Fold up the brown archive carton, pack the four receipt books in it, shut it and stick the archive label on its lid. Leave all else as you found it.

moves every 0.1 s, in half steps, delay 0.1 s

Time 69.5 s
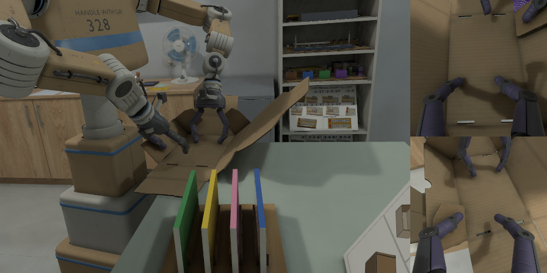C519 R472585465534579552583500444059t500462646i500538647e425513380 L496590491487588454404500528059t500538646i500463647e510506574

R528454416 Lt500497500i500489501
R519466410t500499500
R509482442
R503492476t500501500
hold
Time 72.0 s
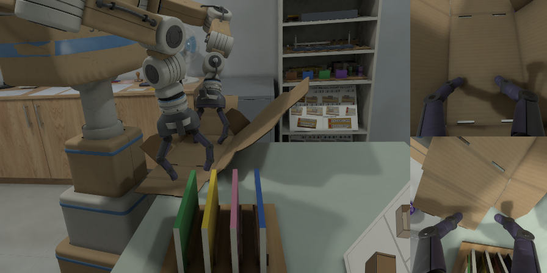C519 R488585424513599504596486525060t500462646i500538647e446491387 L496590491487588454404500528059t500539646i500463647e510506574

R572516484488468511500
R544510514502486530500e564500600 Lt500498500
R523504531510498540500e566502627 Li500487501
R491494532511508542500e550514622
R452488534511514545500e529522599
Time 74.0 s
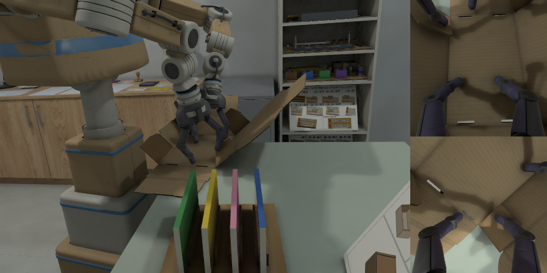C519 R493584453519598510586479547060t500462646i500538646e457494403 L496590491486587454404500529059t500538646i500462647e510506574

R432476424506502502500i500500501e434480410 Lt500501500
R439490428513508506500i500499500e425488417 Li500486501
R460500448526516514500
R483504468543526522500
R500504478553530524500
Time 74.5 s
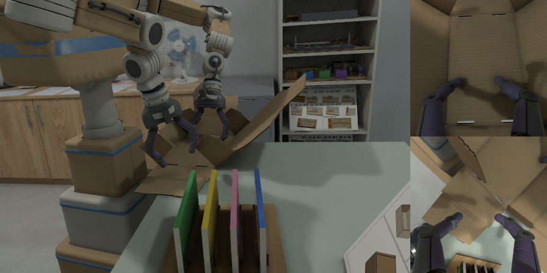C519 R477580437517597519589476539061t500462646i500539647e440491382 L496590491487588454404500528060t500538646i500462647e510507574

R504504479556532524500
R503504481554532523500
R503506481553532524500
R500506481553532524500
R502508482554532523500
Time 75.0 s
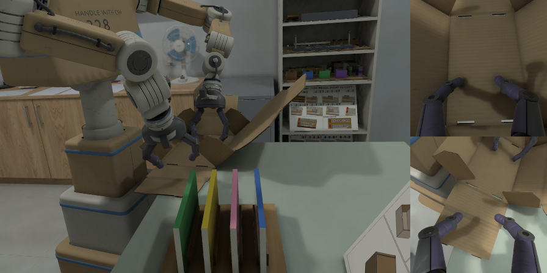C519 R477581433508581558599487504060t500462646i500538647e426498374 L496590491487588454404500528060t500538646i500462646e510506574

R500506488538522515500
Li500485501
R499498502
hold
hold
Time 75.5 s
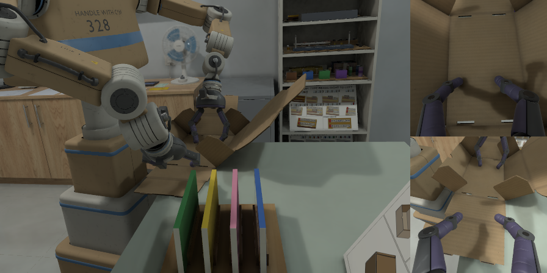C519 R478582431511564576599500486060t500462646i500538647e423503375 L496590491487588454404500529060t500538646i500462646e510506574

Rt500493501i500507501
Rt500473500i500527500 Lt500501501
Rt500453491i500548491
Rt500448481i500554482
Ri500540481
Rt500482488i500521487 Li500485502
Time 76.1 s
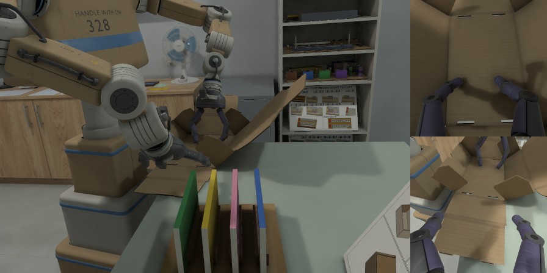C519 R478582431511564576599500486126t500417639i500582642e423503375 L496590491486588454404500529060t500538646i500462646e510506574

Rt500490493
Rt500493494
Rt500499498
R501500503 Lt500501501
R512518522494500501500
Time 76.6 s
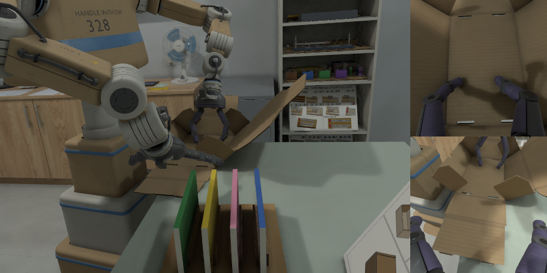C519 R478582431511564576599500486126t500398627i500602629e423503375 L496590491487588454404500529060t500538646i500462646e510506574

R527544548486500503500
R534546566
R531534570497498501500 Lt500502501
R522520566504496498500
R512512560509494494500e524520529
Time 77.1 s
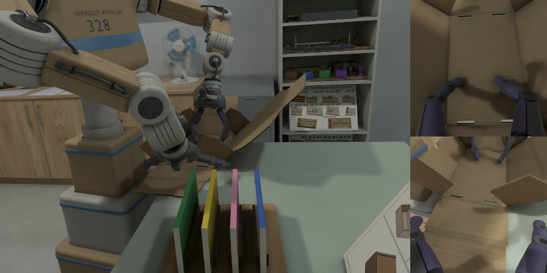C519 R484591442509568573599501487126t500399627i500602629e432510382 L496590491486588454404500529060t500538646i500462647e510506574

R490508541514496490500e495518508
R470504521517498485500
R470500521527516484500
R486496536536536485500
R500484531536532492500i500497502 Li500484501
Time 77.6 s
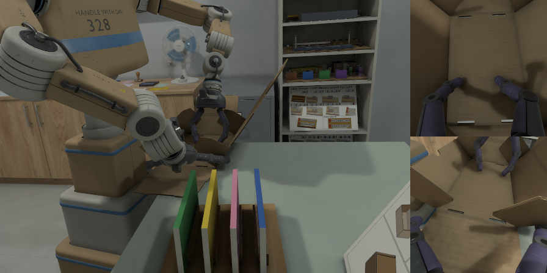C519 R482593453515556581599494486126t500399627i500604627e428516384 L496590491486588454404500529060t500539646i500462647e510506574

R502470515532516499500
R503462507528504501500i500497502
R503462507525500502500
R501472506518500502500
R501484506
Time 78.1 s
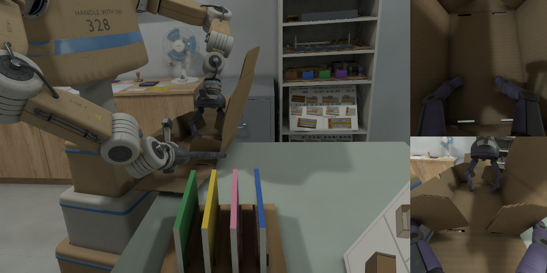C519 R483586457528534590596498470126t500398626i500601629e419523384 L496590491487588454404500529060t500538646i500462646e510506574

Ri500501499
hold
Rt500503502i500497503 Lt500498501i500493502
Rt500513509i500479513 Lt500495500i500502501
Rt500524514i500459520 Li500504500
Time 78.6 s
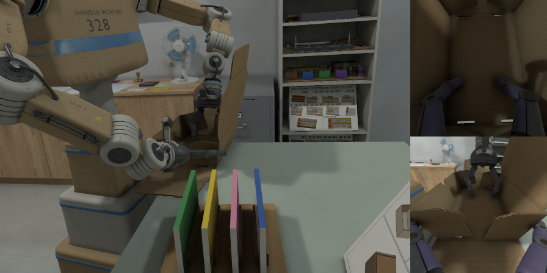C519 R483585457528530591595500470126t500398626i500601629e419523384 L496590491486588454404500529060t500538646i500461646e510506574

Rt500530515i500448520 Li500505500
Rt500525512i500455515
Rt500531512i500447510
Lt500496500i500506500
Lt500482497i500528494
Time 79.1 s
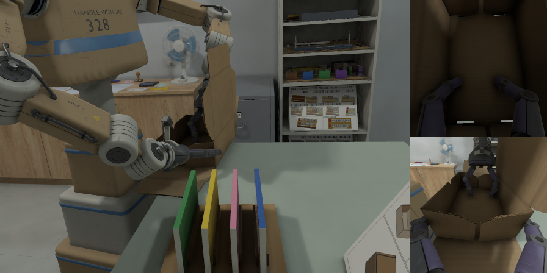C519 R483584456529530591595500469126t500413636i500583640e419523384 L496590491487588454404501529059t500536646i500461647e510506574

Rt500531511 L503520502t500469491i500546483
L502494504502508497500t500462486i500551476
Rt500529511i500453510 L504458505498520485500t500501502i500485505
R490500505498504499500t500526510i500457510 L496420500492542479500
R478498500500512500500t500522509i500464510 L494404494491562473500i500469511
